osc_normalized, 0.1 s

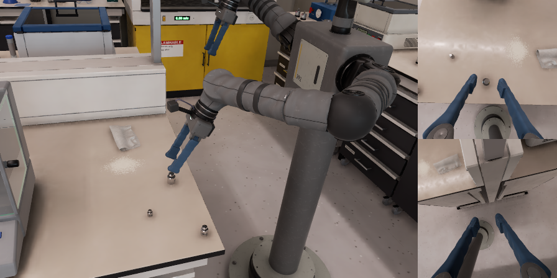R 382 -269 247, 34 0 -94, 0 -100 0, 40. L 605 211 80, 47 -2 -88, -5 -100 0, 52. Camera 738 995 649, -24 -81 -53, -97 25 6

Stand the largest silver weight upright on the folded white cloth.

[0.000, 0.000, 0.000, 0.000, 0.000, 0.000, 0.35, 0.010, -0.004, -0.060, 0.000, 0.000, 0.000, 0.16]
